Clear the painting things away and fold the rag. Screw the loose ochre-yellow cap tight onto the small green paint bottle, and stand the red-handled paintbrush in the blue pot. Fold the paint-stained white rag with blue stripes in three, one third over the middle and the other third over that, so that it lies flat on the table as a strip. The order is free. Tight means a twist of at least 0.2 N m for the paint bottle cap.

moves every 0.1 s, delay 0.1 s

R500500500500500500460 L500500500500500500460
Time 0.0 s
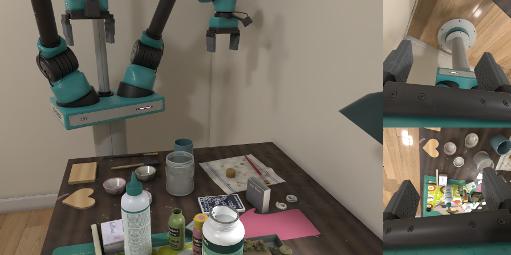C521 R434521466500600500583500556094 L529536547500600500417501444094

R502503499502501498460 L500502497500501500460
R506507498506502494460 L500506492500502500460
R513515496512505489466 L500514482500504500466
R519522493519508483500 L500521473500506500500
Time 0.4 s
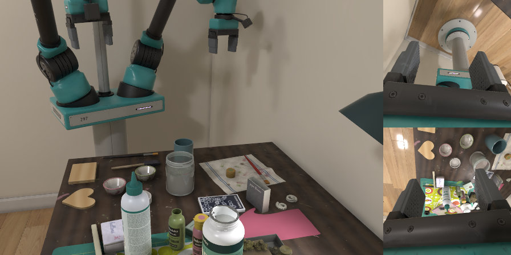C521 R436523465506600506584492553071 L529538545500600500416500445071

R524526490523511479500 L500525467500508500500
R526525489523514477500 L500526466500509500500
R526524488523516477500 L500527465500509500500
R525522487522517478500 L499526466500508500500
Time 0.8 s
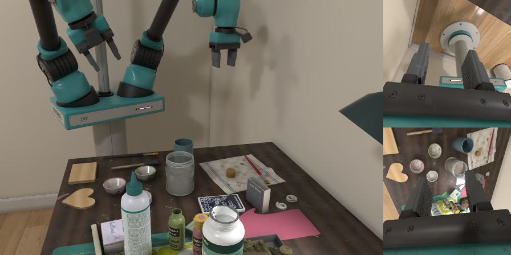C521 R448535460544583535581447524051 L529551529500600501409500458050

R524521485521518478500 L500525467499508500500
R524520482521521479500 L500526465499509500500
R524520479521523479500 L500528464500509500500
R524520477521525480500 L500528464500509500500
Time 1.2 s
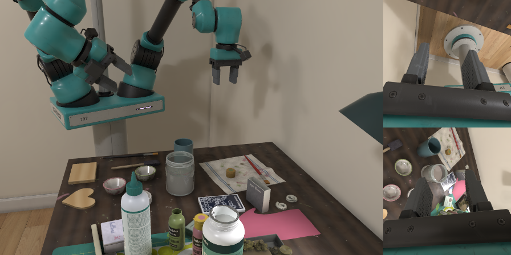C521 R459544453577552538561423481051 L529562514500600501405500470050

R522520476521526482500 L500527465499509500500
R521520474522527483500 L499527464499509500500
R520521471522528484500 L499528464500508500500
R518523469522530485500 L500528464500508499500
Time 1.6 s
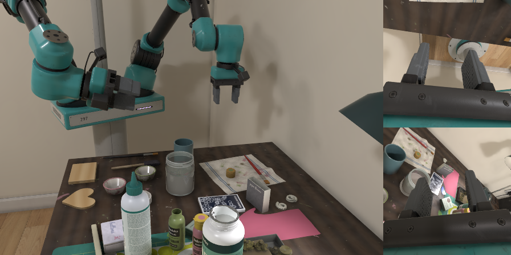C521 R468553442597521514525425439051 L529574498500600501402500483050

R516524469522530487500 L501528464499509499500
R513525468523530489500 L500528464499509500500
R512526467523530490500 L500527466500508500500
R510528467524531490500 L500526469500507500500
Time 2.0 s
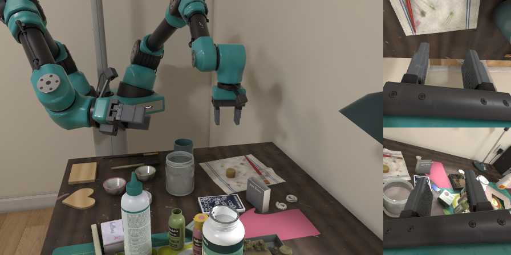C521 R475563428597506475481450416051 L529586483500600501400500496050

R509529469524529491500 L501527474499505500500
R507528471523527493500 L502528478499503500500
R506530472522526493500 L502528481
R507534471521525493500 L502528483
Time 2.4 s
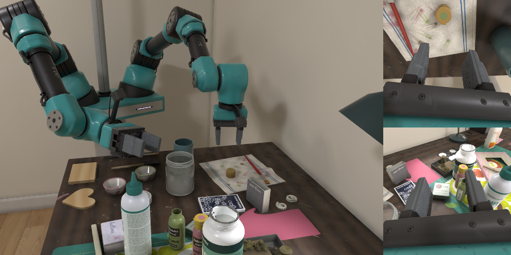C521 R478576415579510440442484420051 L529598473500600500400500501050

R510537471516521494500 L502523487
R513537474508515496500 L501516492
R513532479503509497500 L500509495
R510523485500505498500
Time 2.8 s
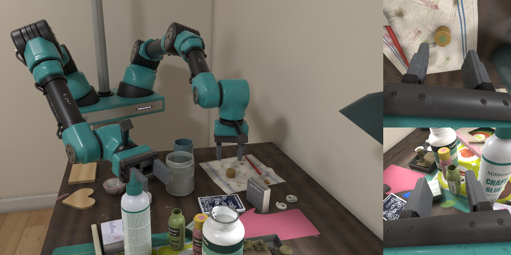C521 R483590404565516426425499434051 L530606469500600500400500501050

R505513492499503499500
R502505497
hold
hold
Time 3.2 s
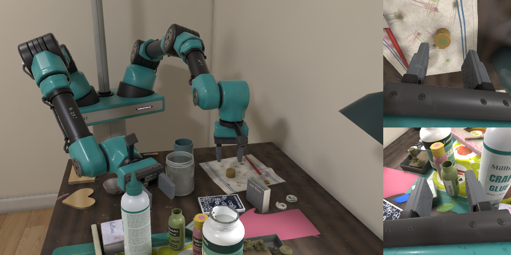C521 R484594401563514424423500436051 L530606468500600500400500501050

R501500500
R503503498500501500500 L501503500
R505508495500502500500 L502507500
R509515490500503500500 L504512499
R512519487500504500500 L504516499
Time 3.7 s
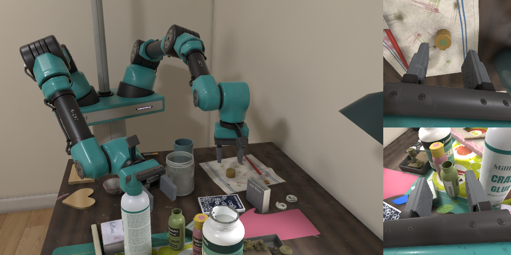C521 R486597399561514422422500438051 L530608468500600500400500501050

R514519485500504500500 L503519500
R513516485500503500500 L503517500
R510513486 L502514499
R508509487 L500512500
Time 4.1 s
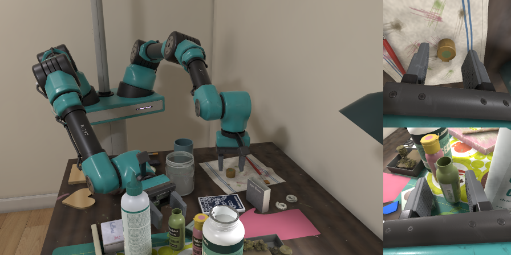C521 R492604393558515420419500442051 L532615468500600500400500501050

R506506490 L500509500
R505504494 L500506500
R502502497
hold
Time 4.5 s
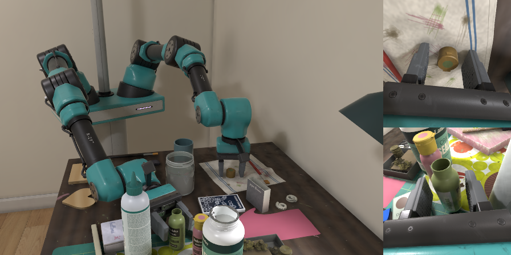C521 R494606389557515419419500442051 L532619468500600500400500501050

L500500500
R500499500500500500460 L500500500500500500460
R500499500500500500460 L500500500500500500460
R500500500500500500460 L500500500500500500460
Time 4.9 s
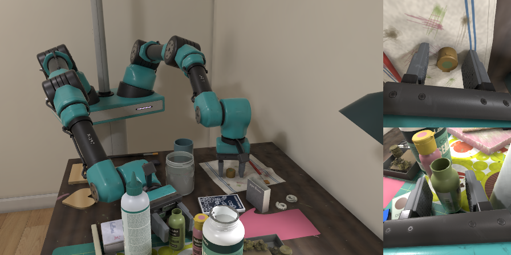C521 R494607389557515419419500442047 L532619468500600500400500501049

R500500500500500500462 L500500500500500500460
hold
hold
hold
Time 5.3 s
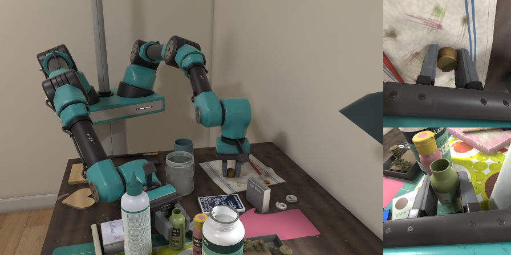C521 R494607389557515419419500442033 L532619468500600500400500501028

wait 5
R499496501 L499495501
R498490504500499500500 L498489503
R495480509500497500500 L496477505
R491473514500496500500 L493468506500498500500
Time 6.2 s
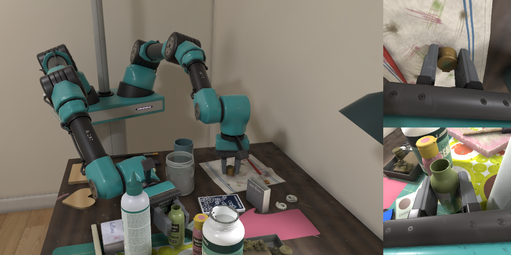C521 R494604390558515420419500441033 L531615469500600500400500501028

R486468520500496500500 L488461505500494500500
R483467525500495500500 L484459504501491500500
R481465530500494500500 L479454501501487500500
R480465534500494500500 L476452499500483500500
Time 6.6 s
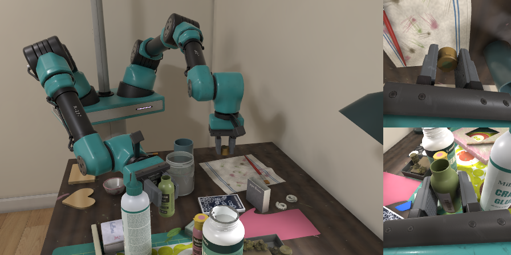C521 R486588401564514425424500435033 L524596471500600500401500487028

R483470539500493501500 L475452498500482500500
R487478544501492501500 L476454497500483501500
R492487550501491500500 L475453497500483501500
R497493555500490500500 L474452498500482500500
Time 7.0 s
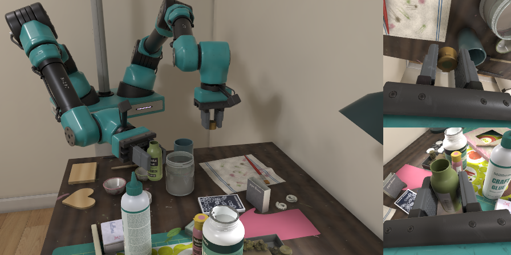C521 R480578418571515431430500428033 L515578470500600500406500465028

R499496556500490500500 L474454497500483500500
R499497553500490500500 L475461496501485500500
R499497552500490500500 L471470492501489500500
R499497550500491500500 L466480488500493500500
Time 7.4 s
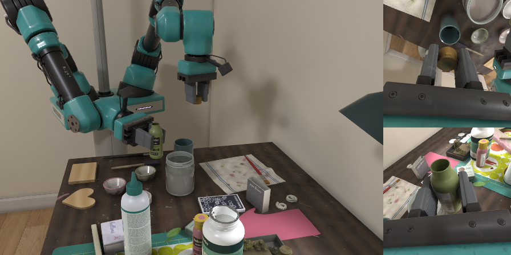C521 R479576444581515443443500418033 L501557467500600500419500442028

R499498539500493500500 L463491485
R500499525500495500500 L463497484500499501500
R500499512500497500500 L463500484
L466501485
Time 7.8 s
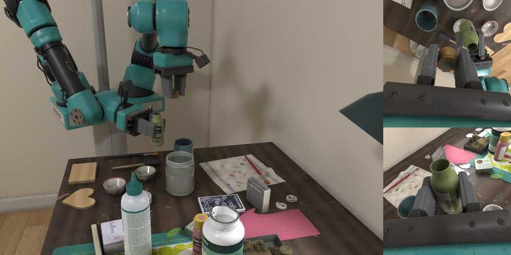C521 R479576456585515449449500414033 L485555461500600500421500439028

L474501489
L485500493
L493500497
L498500499
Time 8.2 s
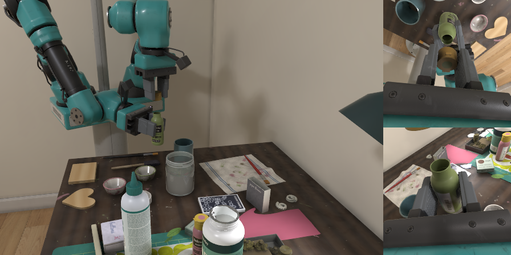C521 R479576456585515450449500414033 L477555457500600500420500439028

hold
hold
L500503500
L501507500
L502511500
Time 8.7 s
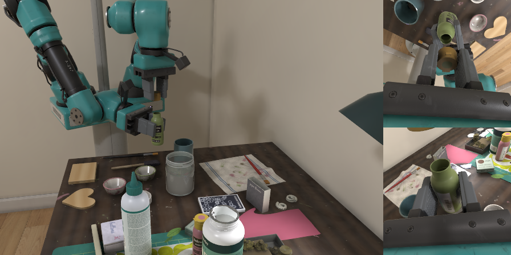C521 R479576456585515450449500414033 L477555457500600500420500439028

L502514500
L501515500
L501513500
L500509500
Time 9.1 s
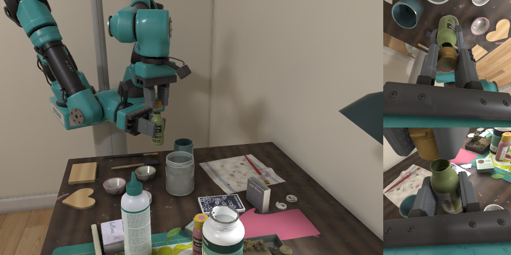C521 R479576456585515450449500414033 L478562457499600500420500439028

L500505500
L500502500
hold
hold
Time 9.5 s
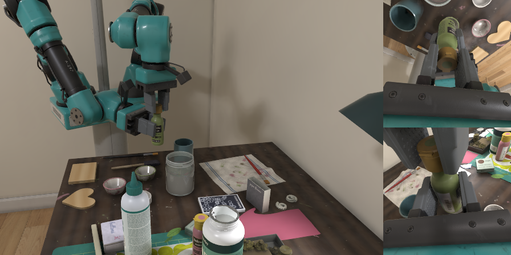C521 R479576456585515450449500414033 L478564457499600500420500439028

L500501500
hold
L500502500
L500503500
L500504500
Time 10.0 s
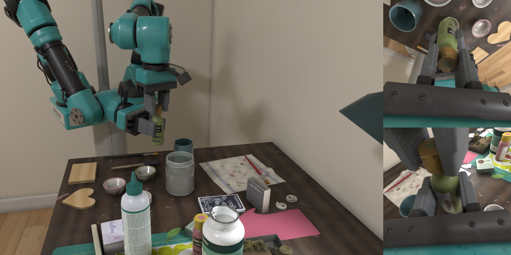C521 R479576456585515450449500414033 L478565457499600500420500439028

L500505500
L500505500
L500505500
L500503500
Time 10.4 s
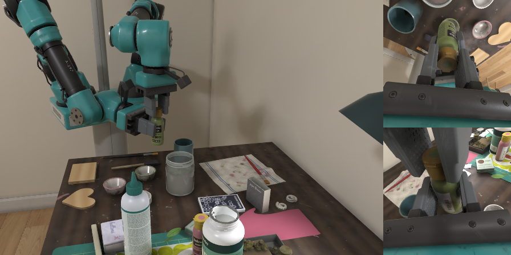C521 R479576456585515450449500414033 L478567457500600500420500440028

L500502500
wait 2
L500502500500510500500
L500502500500522500500
L500503500500534500500
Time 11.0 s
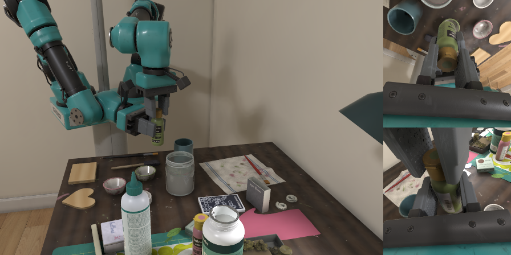C521 R479576456585515450449500414033 L478567457500600500414500448028

L500503500500543500500
L500503500499547500500
L500503500499548499500
L501503500500548499500
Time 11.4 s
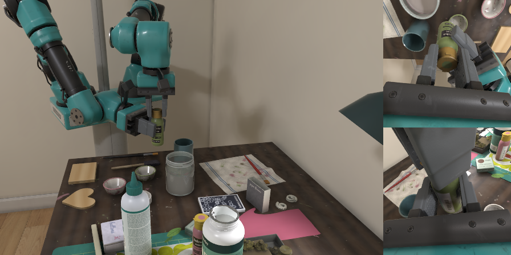C521 R479576456585515450449500414033 L478567457500600500400500509028

L501503500500548500500
L501503500500548500500
L500503500499548499500
R500499500500500499500 L500503500499547499500
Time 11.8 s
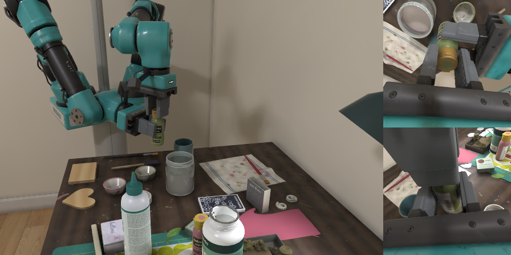C521 R479576456585515450449500414033 L478567457500600500431500572028

L500503500500545500500
L500504499500545500500
L500503499500548500500
L500503500499548500500
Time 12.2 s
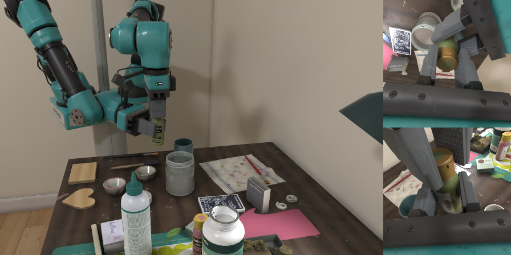C521 R479576456585515449449500414033 L478567457500600500493500600028

L500503500499548500500
L500503500499548500500
L500503499500549500500
L500503499500549500500
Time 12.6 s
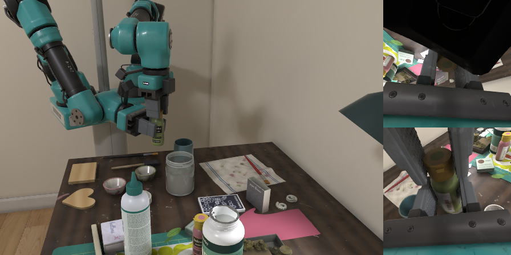C521 R479576456585515450449500414033 L478567457500600500560500580028

L500503499499547500500
L500503500499538500500
L500503500500528500500
L500503499500515500500
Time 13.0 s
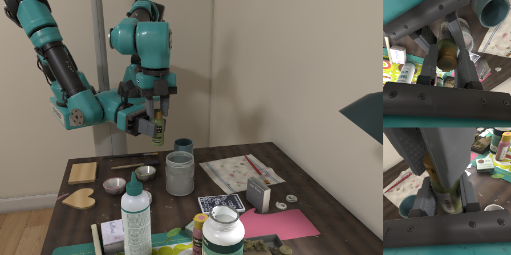C521 R479576456585515450449500414033 L478568457500600500594500535028

hold
hold
L500503500499501500513
hold
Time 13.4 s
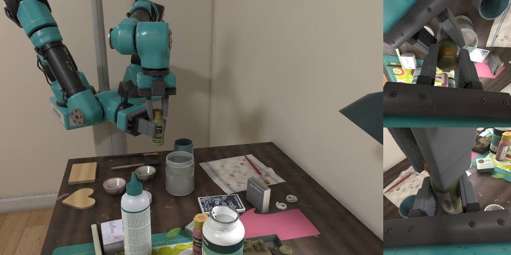C521 R479576456585515449449500414033 L478568457500600500598500522028

hold
hold
hold
hold
L500500500500499500500
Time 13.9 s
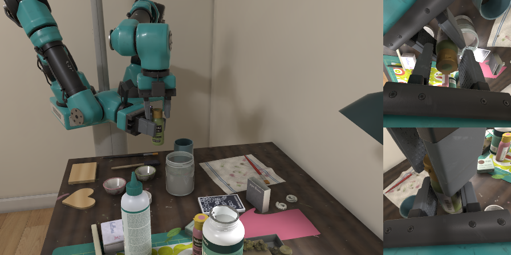C521 R479576456585515450449500414033 L478568457500600500598500521041

L500500500500491500500
L500500500501481501500
L499499500501467501500
L500500500500455500500
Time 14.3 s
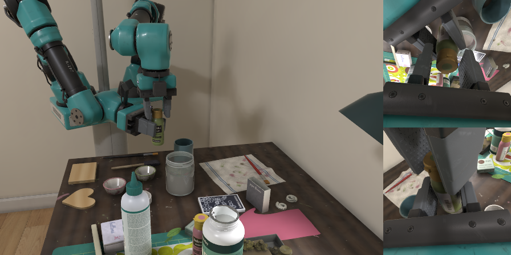C521 R479576456585515450449500414033 L478568457500600500591500541041

L500499500500450500500
L500500500500448500500
L500500500500448500500
L500500500500449500500
